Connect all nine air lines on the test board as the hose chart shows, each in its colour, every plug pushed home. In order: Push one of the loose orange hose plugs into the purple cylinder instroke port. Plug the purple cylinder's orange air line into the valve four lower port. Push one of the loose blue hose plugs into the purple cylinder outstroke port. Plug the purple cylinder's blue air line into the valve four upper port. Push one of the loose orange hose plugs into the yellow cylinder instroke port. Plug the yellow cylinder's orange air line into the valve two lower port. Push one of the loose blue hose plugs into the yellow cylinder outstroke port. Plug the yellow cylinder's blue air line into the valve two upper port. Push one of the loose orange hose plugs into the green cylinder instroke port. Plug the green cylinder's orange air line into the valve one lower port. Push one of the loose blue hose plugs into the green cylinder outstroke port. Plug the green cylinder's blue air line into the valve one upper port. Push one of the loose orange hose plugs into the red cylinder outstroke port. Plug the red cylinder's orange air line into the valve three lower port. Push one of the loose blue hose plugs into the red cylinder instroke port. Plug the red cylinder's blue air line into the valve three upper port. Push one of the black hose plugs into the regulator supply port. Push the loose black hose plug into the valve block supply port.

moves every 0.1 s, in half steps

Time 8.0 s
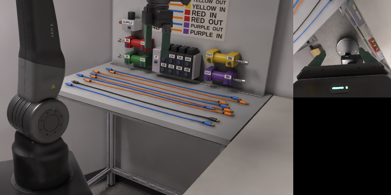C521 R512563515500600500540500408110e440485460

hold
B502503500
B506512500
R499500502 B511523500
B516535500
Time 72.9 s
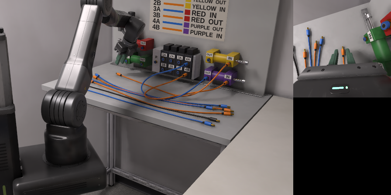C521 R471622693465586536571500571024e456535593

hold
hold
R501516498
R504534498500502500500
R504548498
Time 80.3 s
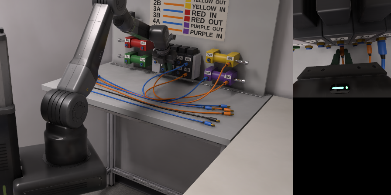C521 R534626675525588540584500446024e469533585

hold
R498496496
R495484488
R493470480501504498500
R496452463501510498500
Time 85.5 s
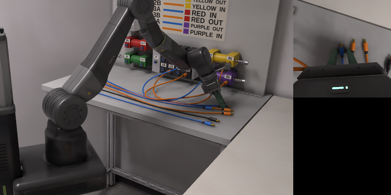C521 R589638595550587494487500401031e494533565

R497502498500502500469
hold
R498500499500500500500
hold
hold
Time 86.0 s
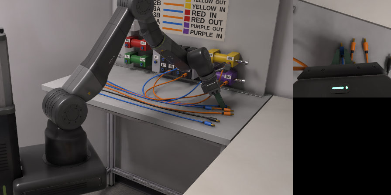C521 R588638595550587493487500401012e494533565

hold
R498496499
R498484499500498500500
R497468498500494500500
R493444496500484500500
R489424496500474500500
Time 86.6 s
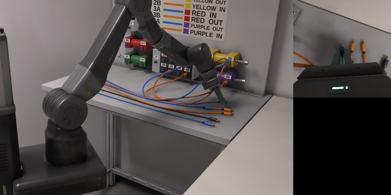C521 R588632595550587496493500400012e491529562

R483416497500468500500
R476418502500464500500
R469424514500462500500
R462432526500462500500
R460442541500462500500
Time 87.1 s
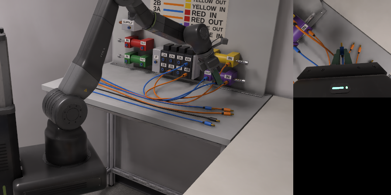C521 R581611597549586513526500403012e478519553

R460450553500462500500
R461462563500462500500
R464472569500462500500
R470482575502462501500
R474492580501462503500
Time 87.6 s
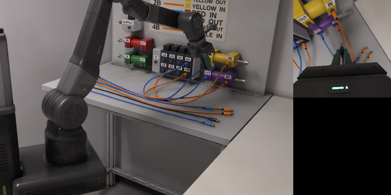C521 R571602615541586529558500419012e473518553

R484498583500462500500
R492502581500462500500
R503506578502466501500
R512506574502470501500
R515504557500480500500
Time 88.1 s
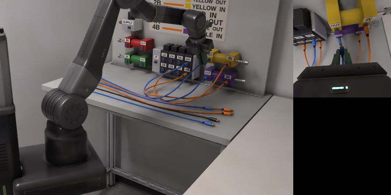C521 R570603637529587541581500442012e480524563

R512500535501490498500
R505498515503496499500
hold
R501498498500500500500
hold
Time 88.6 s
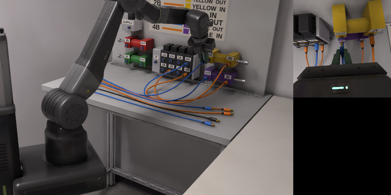C521 R572603643527586543584500446012e483527567

R499500497
hold
R502498501
R504500505
R505502507
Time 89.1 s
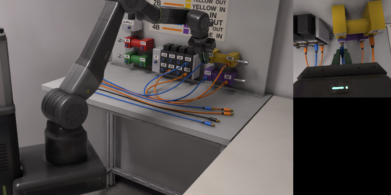C521 R573603643527586542584500446012e483528567

R505498507
R505496507
R505498507
R507498509
R507498509
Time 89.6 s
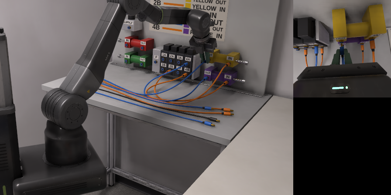C521 R574603646527586542584500446012e485530569

R508500510
R508500510
R508500510
R509500512
R512500514
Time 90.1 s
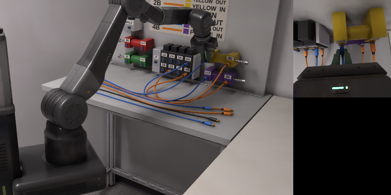C521 R576603648526587542584500446012e486532571

R509500512
R508500510
hold
hold
R505502503
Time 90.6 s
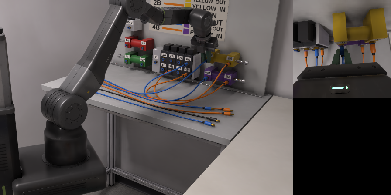C521 R576603648526587542584501446012e487532572

R501502498502502497515
R500502496501502498512
hold
R499498497
R497494498
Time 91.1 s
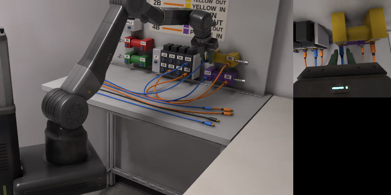C521 R576604648527587542584500446024e486532571

R490486494501498498500
R483476490500496500500
R460462488500492500500
R438458491500488500500
R415468503500482500500
